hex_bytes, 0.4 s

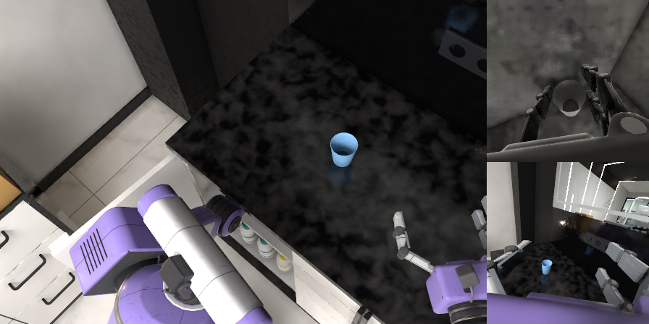R 241 822 315, -8 7 99, 100 2 8, 128. L 188 1498 865, 76 54 36, 50 -12 -86, 63. Camera 2070, -10 88 46, 99 11 0

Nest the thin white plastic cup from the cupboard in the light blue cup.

80080080080080080000185F81776B80080080086E
